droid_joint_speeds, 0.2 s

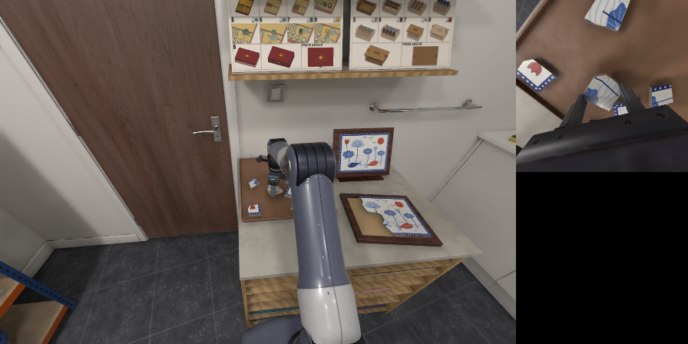R joints -1 55 55 -1 70 -67, 649 7 876, 0 -1 -100, 93 -37 0, 62. Torso joints 455. Base. Camera 27 145 1492, 77 -7 -63, -10 -100 0

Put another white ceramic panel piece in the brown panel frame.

[0.15, -0.16, 0.19, 0.00, -0.03, 0.53, 0.53, 0.000, 0.000, 0.000, 0.00]
